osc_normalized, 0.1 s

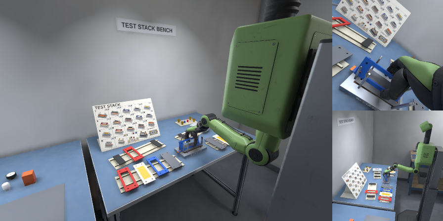R 478 -150 55, 4 -1 -100, 100 3 4, 41, tips 15 19 124, 24 75 125, 6 75 125, -10 40 64. Base. Camera -156 430 559, 81 -50 -32, -52 -85 1

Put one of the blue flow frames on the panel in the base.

[0.000, 0.000, 0.000, 0.004, 0.004, -0.004, 0.14, 0.000, 0.000, 0.000, 0.000, 0.000, 0.000, 0.000, 0.000, 0.000, 0.000, 0.000, 0.000, 0.000, 0.000, 0.000]
